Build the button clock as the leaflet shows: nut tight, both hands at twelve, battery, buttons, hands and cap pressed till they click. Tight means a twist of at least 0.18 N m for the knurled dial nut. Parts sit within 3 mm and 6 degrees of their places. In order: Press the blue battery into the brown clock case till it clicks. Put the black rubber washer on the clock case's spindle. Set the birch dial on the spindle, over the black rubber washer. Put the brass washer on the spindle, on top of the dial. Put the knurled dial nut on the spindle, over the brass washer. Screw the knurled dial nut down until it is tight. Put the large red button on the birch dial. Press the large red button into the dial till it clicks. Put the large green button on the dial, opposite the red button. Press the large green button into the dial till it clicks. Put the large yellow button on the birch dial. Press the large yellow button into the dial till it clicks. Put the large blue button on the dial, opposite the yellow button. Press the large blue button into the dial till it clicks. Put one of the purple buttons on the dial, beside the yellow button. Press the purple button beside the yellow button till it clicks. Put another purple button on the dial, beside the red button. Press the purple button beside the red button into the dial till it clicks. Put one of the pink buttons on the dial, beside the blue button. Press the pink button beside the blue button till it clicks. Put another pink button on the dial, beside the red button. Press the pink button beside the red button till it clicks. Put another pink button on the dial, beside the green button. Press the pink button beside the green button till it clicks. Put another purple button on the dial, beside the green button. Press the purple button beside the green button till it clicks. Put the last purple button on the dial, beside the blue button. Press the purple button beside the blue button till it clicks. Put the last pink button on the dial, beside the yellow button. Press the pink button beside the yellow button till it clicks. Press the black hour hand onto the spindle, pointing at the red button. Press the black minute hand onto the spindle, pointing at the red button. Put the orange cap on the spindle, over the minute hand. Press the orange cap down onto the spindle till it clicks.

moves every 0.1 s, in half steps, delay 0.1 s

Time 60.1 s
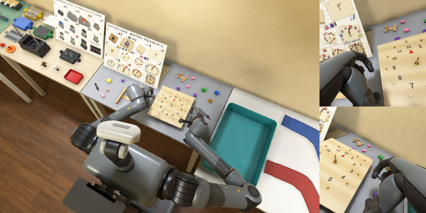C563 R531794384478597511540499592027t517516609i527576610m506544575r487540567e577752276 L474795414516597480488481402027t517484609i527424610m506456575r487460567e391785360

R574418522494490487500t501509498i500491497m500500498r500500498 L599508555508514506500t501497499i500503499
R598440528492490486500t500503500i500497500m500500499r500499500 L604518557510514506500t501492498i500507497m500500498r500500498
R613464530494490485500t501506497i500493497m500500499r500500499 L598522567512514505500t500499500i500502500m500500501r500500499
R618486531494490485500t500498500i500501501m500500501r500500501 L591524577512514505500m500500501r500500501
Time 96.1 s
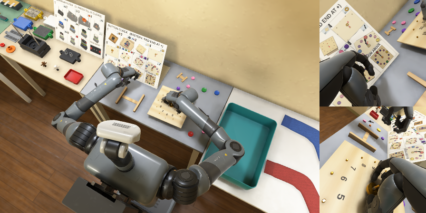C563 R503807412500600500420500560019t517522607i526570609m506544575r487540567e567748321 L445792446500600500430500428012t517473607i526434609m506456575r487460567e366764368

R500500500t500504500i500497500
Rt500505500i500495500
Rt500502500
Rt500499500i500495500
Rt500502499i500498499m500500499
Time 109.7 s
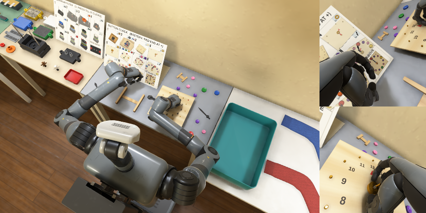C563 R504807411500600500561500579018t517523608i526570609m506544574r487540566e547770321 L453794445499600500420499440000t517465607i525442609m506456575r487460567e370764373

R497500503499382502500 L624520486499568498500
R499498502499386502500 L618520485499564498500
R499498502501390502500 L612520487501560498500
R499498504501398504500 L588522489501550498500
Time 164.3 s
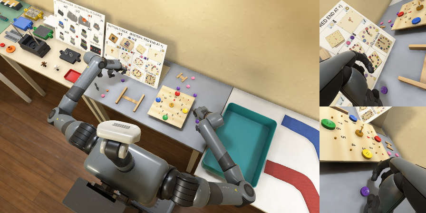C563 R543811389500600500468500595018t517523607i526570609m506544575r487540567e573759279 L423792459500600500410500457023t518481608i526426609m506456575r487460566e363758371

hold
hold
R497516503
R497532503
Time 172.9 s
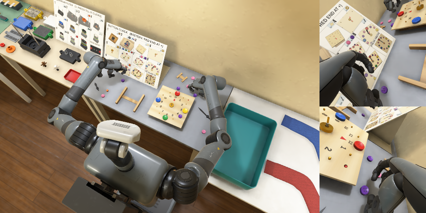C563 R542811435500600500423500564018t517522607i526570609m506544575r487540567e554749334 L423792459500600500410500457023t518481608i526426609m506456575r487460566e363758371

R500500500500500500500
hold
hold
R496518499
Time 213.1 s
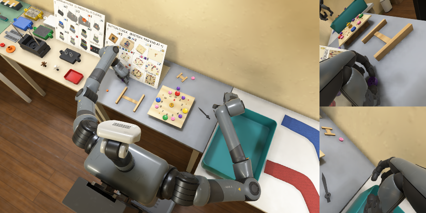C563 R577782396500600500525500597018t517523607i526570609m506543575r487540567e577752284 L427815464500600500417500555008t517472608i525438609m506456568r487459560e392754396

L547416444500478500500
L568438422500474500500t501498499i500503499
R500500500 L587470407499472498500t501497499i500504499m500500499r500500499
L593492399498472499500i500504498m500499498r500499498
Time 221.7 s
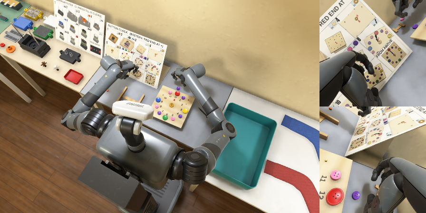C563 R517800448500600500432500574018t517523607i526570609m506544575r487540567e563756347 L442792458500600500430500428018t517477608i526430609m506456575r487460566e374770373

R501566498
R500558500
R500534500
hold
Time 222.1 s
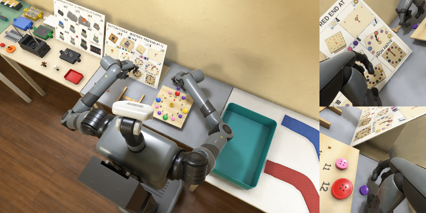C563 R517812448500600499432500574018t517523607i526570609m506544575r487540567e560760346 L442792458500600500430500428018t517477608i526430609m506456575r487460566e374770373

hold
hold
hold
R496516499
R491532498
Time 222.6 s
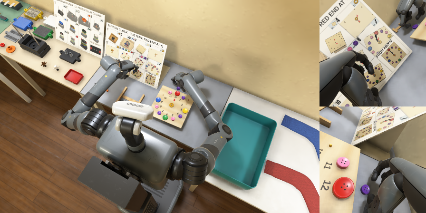C563 R517812448500600500432500574018t517523607i526570609m506544575r487540567e560760346 L442792458500600500430500428018t517477608i526430609m506456575r487460566e374770373

R491536498500498500500
R498528499
R500516500
hold
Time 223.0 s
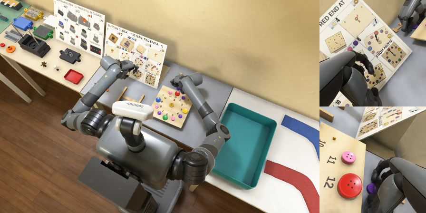C563 R515818448500600500432500573018t517523607i526569608m506544575r487540567e558762346 L442792458500600500430500428018t517477608i526430609m506456575r487460566e374770373

Ri500501501
Rt500500501
Rt500502501i500498501
R502504499t500505501i500496501
R502502499
Rt500504500i500495500
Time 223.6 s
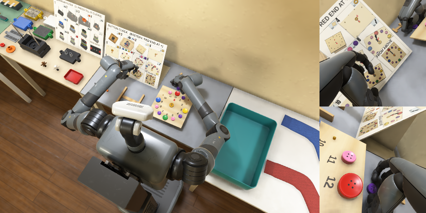C563 R515818448500600500432500573014t517525608i526567609m506544575r487540567e558762346 L442792458500600500430500428018t517477608i526430609m506456575r487460566e374770373

Ri500495500
Rt500502500i500495500
Rt500498500i500499500
R501502498t500500499i500499499m500500498r500500499
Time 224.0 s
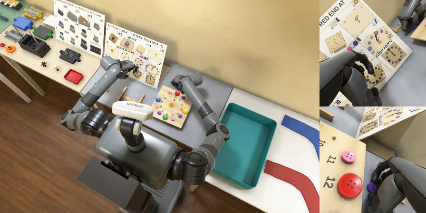C563 R515818448500600500432500573010t517527608i525563609m506544575r487540567e558762346 L442792458500600500430500428018t517477608i526430609m506456575r487460566e374770373

Rt500502498i500497498m500500497r500500497
R502500499
Rt501504499i500496499m500500497r500500497
Rm500500497r500500497
Rm500500497r500500497
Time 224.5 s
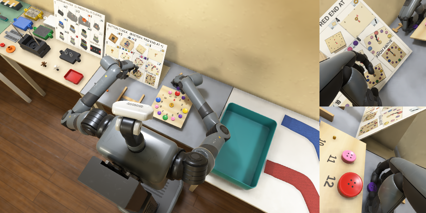C563 R515818448500600500432500573009t518528607i525562608m506544571r487540563e558762346 L442792458500600500430500428018t517477608i526430609m506456575r487460566e374770373

Rt500504499i500495498m500500497r500500497
Rm500500497r500500497
hold
Rm500500497r500501498
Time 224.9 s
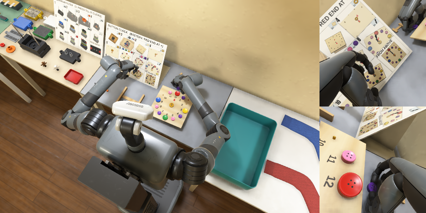C563 R515818448500600500432500573008t517528607i525562608m506544567r487540559e558762346 L442792458500600500430500428018t517477608i526430609m506456575r487460566e374770373

hold
hold
R498478499m500501498r500501498
R496452499500498500500
R490424501500496500500
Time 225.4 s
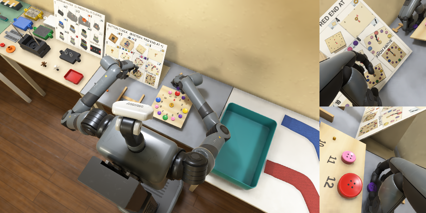C563 R515815448500600500432500573008t517529607i525562608m506544564r487542557e559760346 L442792458500600500430500428018t517477608i526430609m506456575r487460566e374770373

R480410495500494500500
R447434479500490500500
R415472460498488501500
R410498441498488501500e499516488
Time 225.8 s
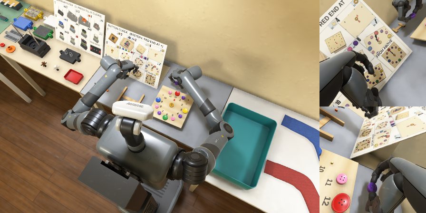C563 R510800446500600500428500570009t517529607i525562608m506545564r487542556e561757347 L442792458500600500430500428018t517477608i526430609m506456575r487460566e374770373

R424508431500490500500e505520478
R448520443500492500500
R470524466499494502500
R486518485
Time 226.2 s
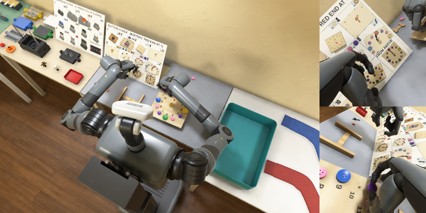C563 R493802432500600500423500564009t517529607i525562608m506545564r487542556e561762343 L442792458500600500430500428018t517477608i526430609m506456575r487460566e374770373

hold
hold
hold
R499506496
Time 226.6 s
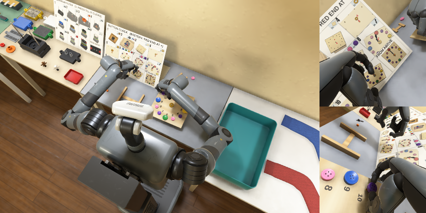C563 R492804431500600500422500563009t517529607i525562608m506545564r487542556e561763343 L442792458500600500430500428018t517477608i526430609m506456575r487460566e374770373

R496514493
R497516495
R499512498
R502508499
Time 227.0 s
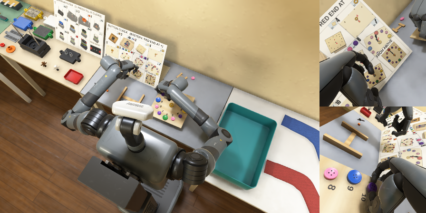C563 R491806431500600500423500563009t517529607i525562608m506545564r487542556e561764342 L442792458500600500430500428018t517477608i526430609m506456575r487460566e374770373

hold
hold
Rt501502500i499496499r500501500
Rt501501500i500499500
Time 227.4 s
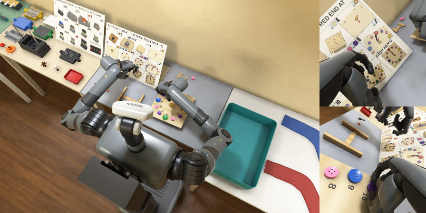C563 R491807431499600500423500563009t517529607i525562609m506545564r487542556e560764342 L442792458500600500430500428018t517477608i526430609m506456575r487460566e374770373

Rt500499500i500501500r500499500
Rt500499500i500501500r500499500
Rt499498500i500502499
Rt500497500i500502500
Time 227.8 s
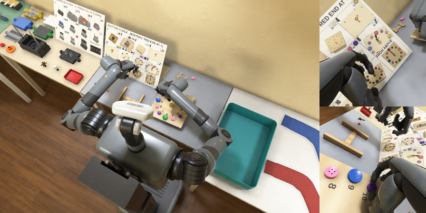C563 R491807431499600500423500563011t517527608i526564609m506545564r487542556e561764342 L442792458500600500430500428018t517477608i526430609m506456575r487460566e374770373

Rt500494501i501506500m500500502r500500502
Rt500496500m500499506r500499505
Rt500498500m500500506r500499505
Rm500500506r500499506
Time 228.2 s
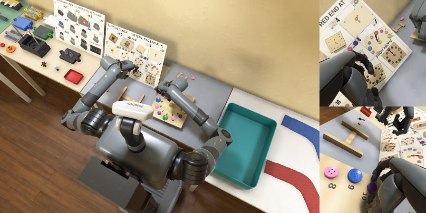C563 R491807431500600500423500563018t517522608i526570609m506544568r487541560e561764342 L442792458500600500430500428018t517477608i526430609m506456575r487460566e374770373

R499498498m500500506r500500506
R499490498
R502482499
R513484494r500500501
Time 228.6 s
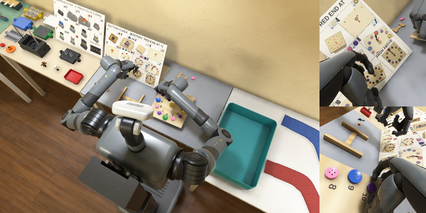C563 R491806430499600500423500563018t517522608i526570609m506544574r487541566e561764341 L442792458500600500430500428018t517477608i526430609m506456575r487460566e374770373

R522494488
R519502487
R514506490
R505508497
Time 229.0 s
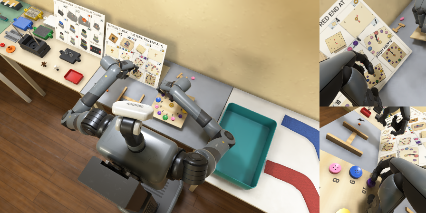C563 R495805428499600500423500563018t517522608i526570609m506544574r487540567e564764339 L442792458500600500430500428018t517477608i526430609m506456575r487460566e374770373

R502512499
R502512499499500498500
hold
Ri500501502
hold
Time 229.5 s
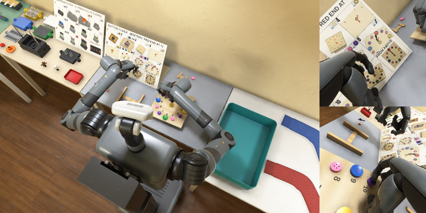C563 R495805428499600500422499563018t517522608i526570608m506544574r487540567e564764339 L442792458500600500430500428018t517477608i526430609m506456575r487460566e374770373

R504504499
R509488504499504498500i500501503
R523470515499514498500
R550472541500534500500i500500501
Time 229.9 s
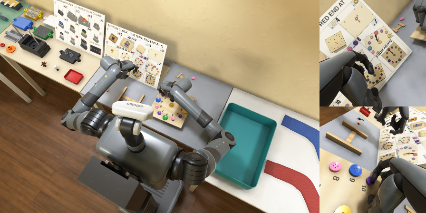C563 R498802430500600500426500567019t517522608i526571610m506544574r487540567e565763339 L442792458500600500430500428018t517477608i526430609m506456575r487460566e374770373

R579490564500554500500i500499499
R594508574500564500500
R600514579502566499500
R598518580502564499500
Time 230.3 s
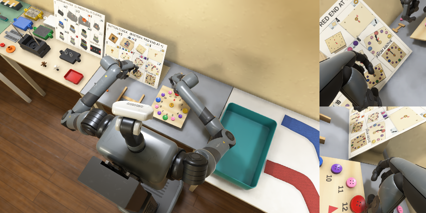C563 R517803445499600499462500592018t517522608i526570609m506544574r487540567e563763340 L442792458500600500430500428018t517477608i526430609m506456575r487460566e374770373

R598518580501564498500
R595522578501564498500
R587522570504560499500
R565526551503548497500
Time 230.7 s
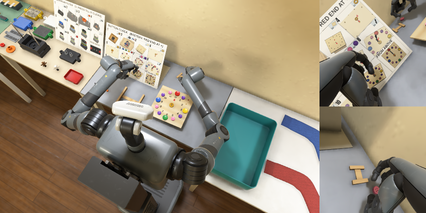C563 R537808461499600499508501600018t517522608i526570609m506544574r487540567e555761349 L442792458500600500430500428018t517477608i526430609m506456575r487460566e374770373

R541528531503532497500
R519518516503516497500
hold
hold
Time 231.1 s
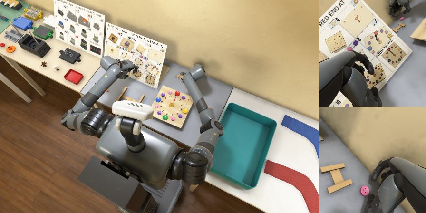C563 R542812466500600500523500597018t517522608i526570609m506544574r487540567e551760352 L442792458500600500430500428018t517477608i526430609m506456575r487460566e374770373

R499500498500500500500
hold
R500502500
R496516501
R492532500e494502502
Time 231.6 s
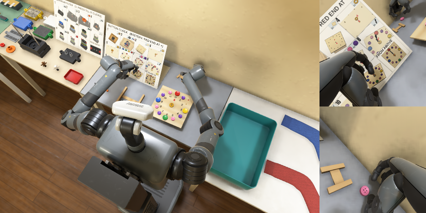C563 R542812466500600500523500597018t517522608i526570609m506544574r487540567e550761352 L442792458500600500430500428018t517477608i526430609m506456575r487460566e374770373

R494536500
R500528500
R500516500
hold
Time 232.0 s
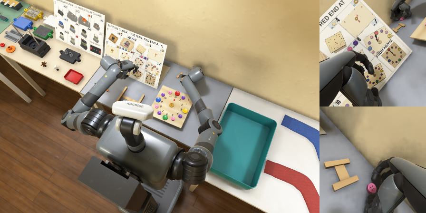C563 R541818466500600500523500597018t517522608i526570609m506544574r487540567e549761353 L442792458500600500430500428018t517477608i526430609m506456575r487460566e374770373

Rt501500500
hold
Rt501502500i500498500
R499504498t500505500i499495500
R499502498
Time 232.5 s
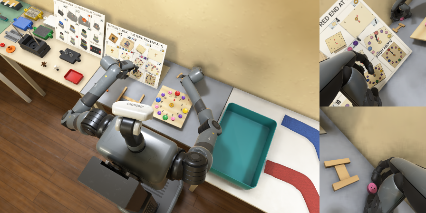C563 R541819466500600500523500597016t517524607i526568609m506544574r487540567e549761352 L442792458500600500430500428018t517477608i526430609m506456575r487460566e374770373

Ri500495500
R500500500i500495500
Rt500502500
Rt500498500i500500501
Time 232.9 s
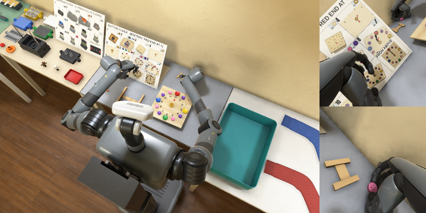C563 R541819466500600500523500597010t517527607i525563609m506544574r487540567e549761353 L442792458500600500430500428018t517477608i526430609m506456575r487460566e374770373

Rt500501499i500499499m500500499r500500499
R500500500t501503499i500497498m500500497r500500497
hold
Rt501504499i500496499m500500497r500500497
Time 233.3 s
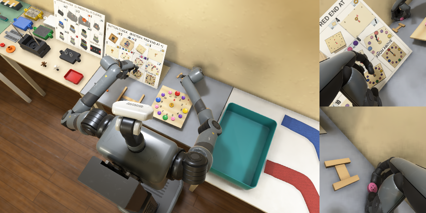C563 R541819466500600500523500597009t517528607i525562608m506544573r487541565e549761352 L442792458500600500430500428018t517477608i526430609m506456575r487460566e374770373

Rm500500497r500500497
Ri499495499m500500497
R499496498t500504499m500500497r500500497
R498478492500492500500m500500497r500500497
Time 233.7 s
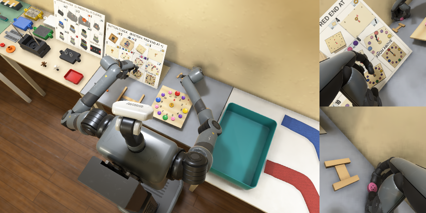C563 R541818466500600500523500597008t517528607i525562609m506544569r487541561e549761352 L442792458500600500430500428018t517477608i526430609m506456575r487460566e374770373

R496454485500484500500
R490430463500472500500m500500497r500501497
R480418441498460501500
R473436412498448501500
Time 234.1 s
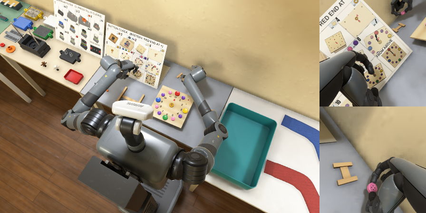C563 R539805458500600501503499600008t517528607i525562609m506544565r487541557e560761345 L442792458500600500430500428018t517477608i526430609m506456575r487460566e374770373

R467462389496440501500m500501498r500501499
R464486377496440501500
R461498376497442503500
R464506379497444503500e547492421
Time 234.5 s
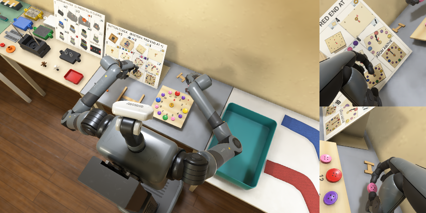C563 R531799433501600501460499592009t516528607i525562609m506545563r486542557e573763327 L442792458500600500430500429018t517477608i526430609m506456575r487460566e374770373

R467510389496446501500
R474520418496458501500
R485528450497472503500
R494520477497486503500
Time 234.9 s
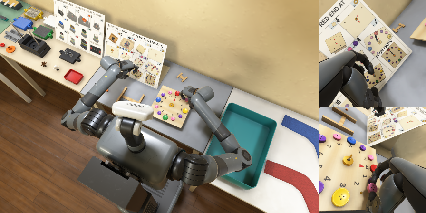C563 R526802416500600501435500576009t516528607i525562609m506545563r486542557e578762317 L442792458500600500430500429018t517477608i526430609m506456575r487460566e374770373

R498508492498494501500
hold
hold
R502508499
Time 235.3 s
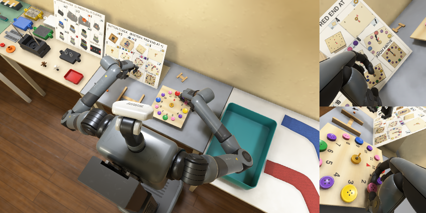C563 R526804414500600500432500573009t516528607i525562609m506545563r486542557e579762315 L442792458500600500430500428018t517477608i526430609m506456575r487460566e374770373

R501516498
R501518498
R501514498
hold
